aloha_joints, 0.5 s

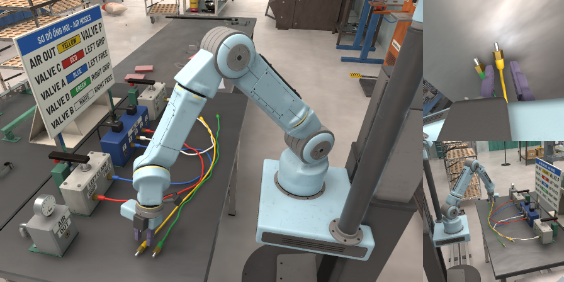R joints -31 37 9 110 3 24 -50, 458 344 30, 7 25 -97, 96 -30 0, 27. Torso joints 505. Base. Camera 199 798 692, 16 -80 -58, -98 -20 0
[-0.541, 0.654, 0.157, 1.918, 0.058, 0.423, -0.870, 0.37, 0.505, 0.000, 0.000, 0.000]

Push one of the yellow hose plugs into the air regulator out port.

[-0.538, 0.690, 0.161, 1.918, 0.066, 0.381, -0.864, 0.37, 0.505, 0.000, 0.000, 0.000]
